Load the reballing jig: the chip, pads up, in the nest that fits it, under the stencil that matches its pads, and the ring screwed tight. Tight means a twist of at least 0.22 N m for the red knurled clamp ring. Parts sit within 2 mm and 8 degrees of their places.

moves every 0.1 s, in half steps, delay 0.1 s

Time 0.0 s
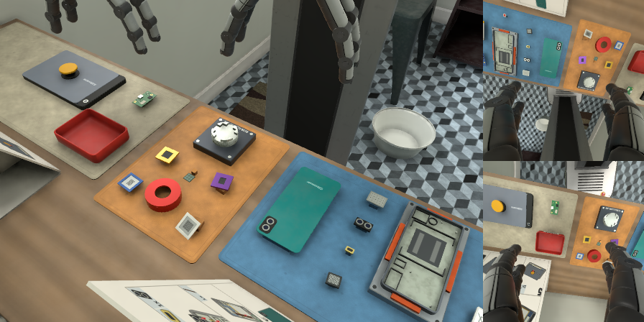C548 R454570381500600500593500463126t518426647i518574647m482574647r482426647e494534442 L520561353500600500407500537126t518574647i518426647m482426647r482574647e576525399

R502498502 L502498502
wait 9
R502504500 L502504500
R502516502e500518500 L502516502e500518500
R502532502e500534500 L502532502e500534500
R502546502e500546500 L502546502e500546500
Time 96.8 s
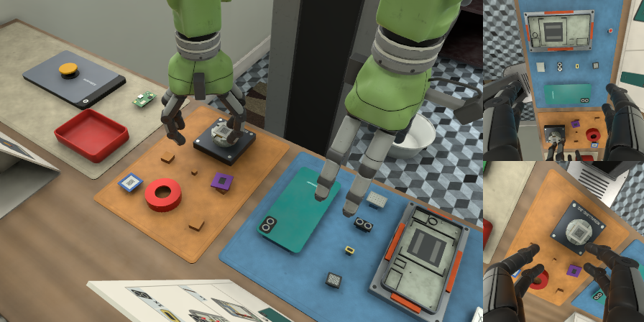C548 R491606366500600500600500507071t518454647i518541646m482541647r482459647e496565440 L544587332500600500440500420126t518574647i518426647m482426647r482574647e580551395

R487498482500464500500t500505500i500497500m500497500r500504500
R485498481498464500500t500501500i500502500m500503500r500498500
R485498481498464500500t500501500i500501500m500501500r500499500
R487500482500464500500t500502500i500502500m500502500r500498500
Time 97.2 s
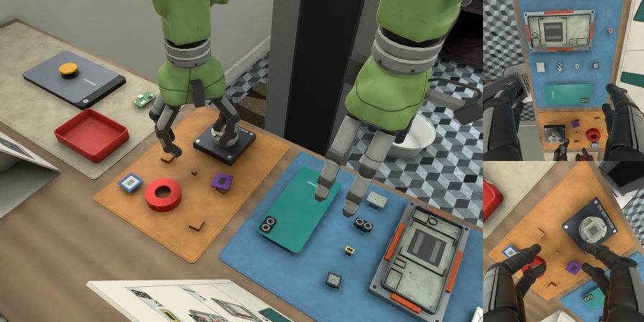C548 R488606362500600500594500534065t518458647i518538646m482538646r482462646e495564436 L544587332500600500440500420126t518574647i518426647m482426647r482574647e580551395

R485500481500462502500
R485498479498462502500
R485498479498464500500m500501500
R485498481500464500500
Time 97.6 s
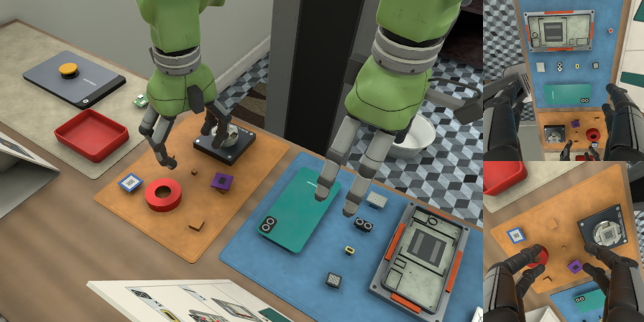C548 R485606357500600500582500558064t518460647i518540646m482539646r482461646e495562432 L544587332500600500440500420126t518574647i518426647m482426647r482574647e580551395

R485498481500464500500
R485498479498464500500
R485498479498464500500
R487498482500462502500
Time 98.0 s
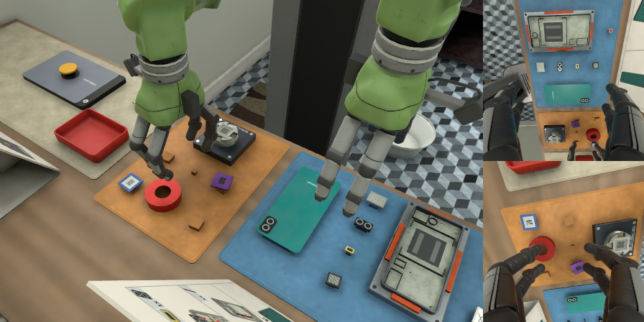C548 R481606353501600500564500577064t518460647i518540646m482540646r482461646e493561428 L544587332500600500440500420126t518574647i518426647m482426647r482574647e580551395

R487498482500462502500
R485500481500464500500
R485500479498464500500
R485502481498464500500
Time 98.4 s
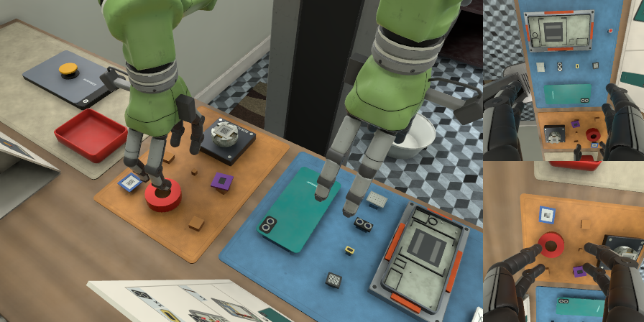C548 R478606349500600501542499591064t518460647i518540646m482540646r482461646e492559423 L544587332500600500440500420126t518574647i518426647m482426647r482574647e580551395

R487508482498464500500
R487518482500464500500
R492522489500472502500
R497522493498484502500
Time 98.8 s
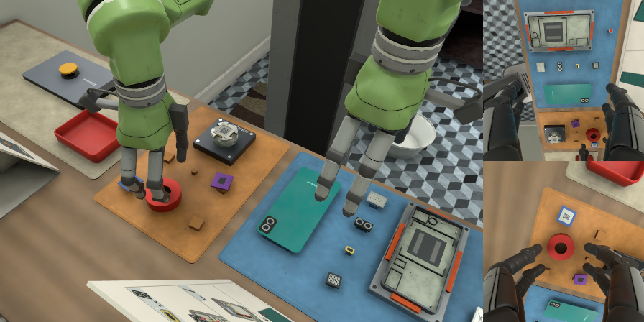C548 R475609345500600501517499599064t518460647i518540646m482540646r482461646e491558419 L544587332500600500440500420126t518574647i518426647m482426647r482574647e580551395

R500518500
R500512502
R500506502
R500502502500500500500
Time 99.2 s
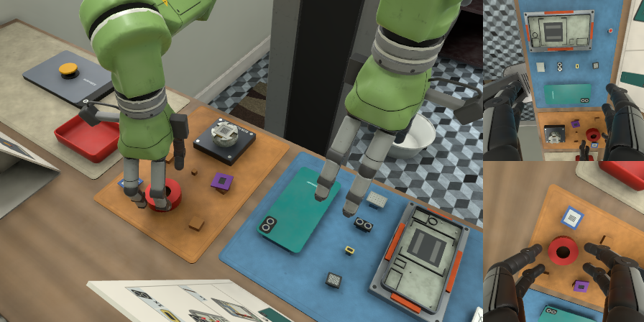C548 R475613344500600500513500599064t518460647i518540646m482540646r482461646e491559419 L544587332500600500440500420126t518574647i518426647m482426647r482574647e580551395

hold
hold
R500502502
R500504502
R500506502
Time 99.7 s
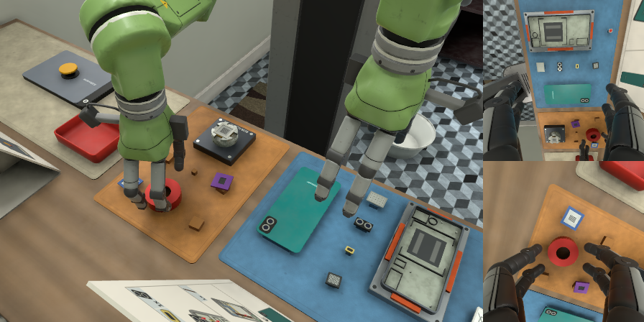C548 R475613344500600500512500599064t518460647i518540646m482540646r482461646e491559419 L544587332500600500440500420126t518574647i518426647m482426647r482574647e580551395

R502508502
R502510502
R500512500
R500514500
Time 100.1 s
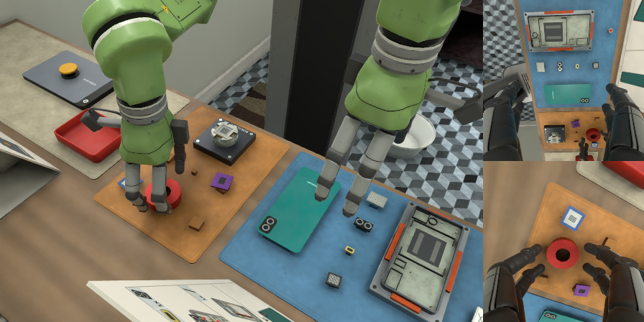C548 R475615344500600500512500599064t518460647i518540646m482540646r482461646e491560419 L544587332500600500440500420126t518574647i518426647m482426647r482574647e580551395

R500514502
R500512502
R500510502
R500506502
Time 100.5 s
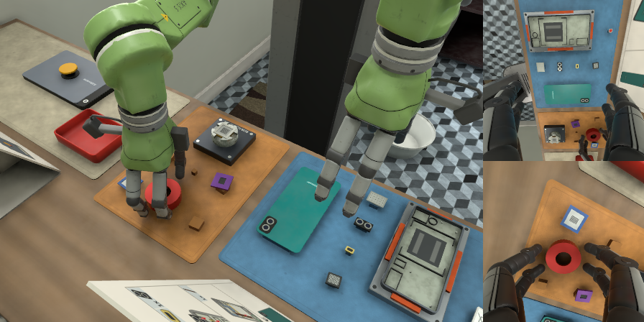C548 R475618344500600500512500599064t518460647i518540646m482540646r482461646e491561419 L544587332500600500440500420126t518574647i518426647m482426647r482574647e580551395

R500504502
hold
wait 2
Rt500506500i500494500m500494500r500506500
Rt500511500i500489500m500489500r500511500
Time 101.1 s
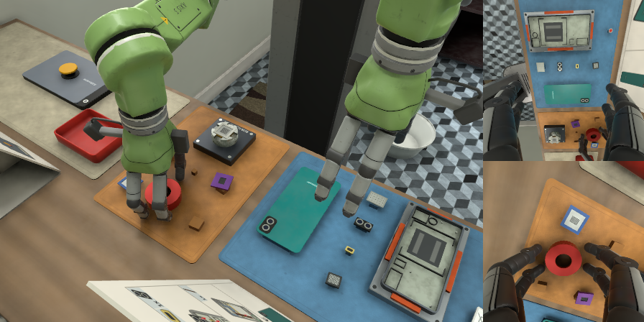C548 R475619344500600500512500599064t518460647i518540646m482540646r482461646e491562419 L544587332500600500440500420126t518574647i518426647m482426647r482574647e580551395

Rt500512500i500488500m500488500r500512500
Rt500502500i500497500m500497500r500503500
Rt500505499i500493499m500492499r500508499
Rt500508497i500488497m500486496r500514496
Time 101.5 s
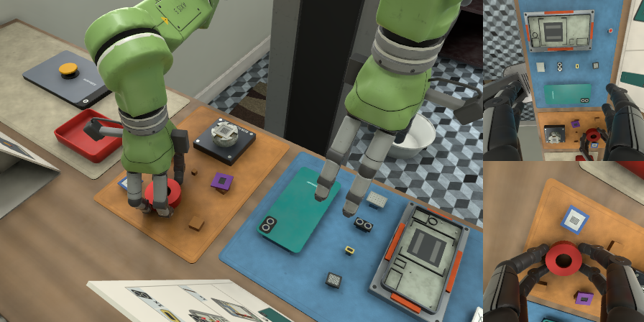C548 R475619344500600500512500599045t518470647i518530646m482531647r482469647e491562419 L544587332500600500440500420126t518574647i518426647m482426647r482574647e580551395

Rt500512497i500484496m500482495r500517495
hold
Rt500509498m500484496r500515496
hold
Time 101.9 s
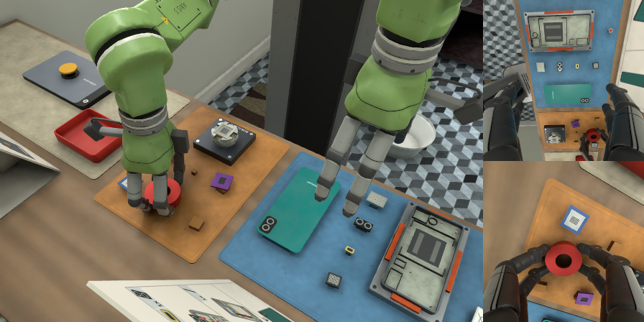C548 R475619344500600500512500599041t519472646i518528646m482529646r482471646e491562419 L544587332500600500440500420126t518574647i518426647m482426647r482574647e580551395

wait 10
R502494502
R502488502
R502482502
R502478502
R503474505500494500500
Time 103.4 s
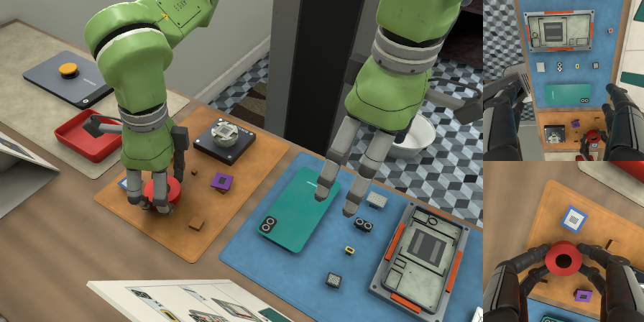C548 R475617344500600500513500599041t519472646i518528646m482529646r482471646e491561419 L544587332500600500440500420126t518574647i518426647m482426647r482574647e580551395

R507470509500486500500
R510468514500478500500
R513470518500474500500
R513480520500468500500
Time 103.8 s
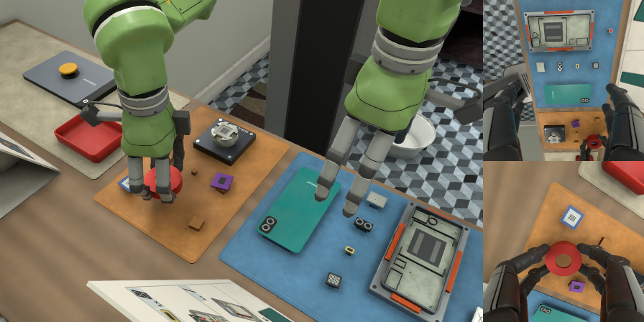C548 R476612345500600499506501600041t519472646i518528646m482529646r482471646e491559421 L544587332500600500440500420126t518574647i518426647m482426647r482574647e580551395

R513490520502464500500
R515496521502464500500
R517498521500464500500
R515498521500462500500
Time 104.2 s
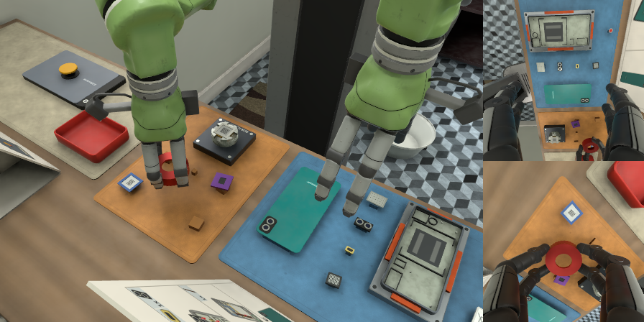C548 R479609350500600500480500598041t519472646i518528646m482529646r482471646e492558424 L544587332500600500440500420126t518574647i518426647m482426647r482574647e580551395

R515496523500462500500
R517498523500464498500
R517498521500464498500
R515500521502462500500
